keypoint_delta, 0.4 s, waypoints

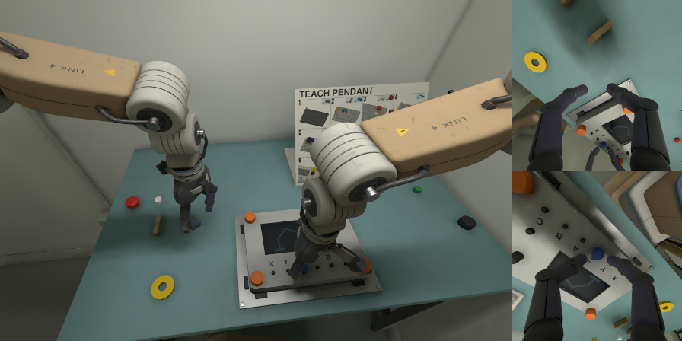R 107 485 188, 0 100 0, -69 0 -72, 29, tips 0 -23 146, 0 23 147. L -127 452 288, 1 100 -1, 44 1 90, 28, tips 0 23 146, 0 -21 146. Base. Camera 564, 0 72 69, 100 0 0

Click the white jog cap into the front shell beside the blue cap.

R500472500503500504497500497t500497500i500502500 L420519553495499510504500495t500502501i500497501
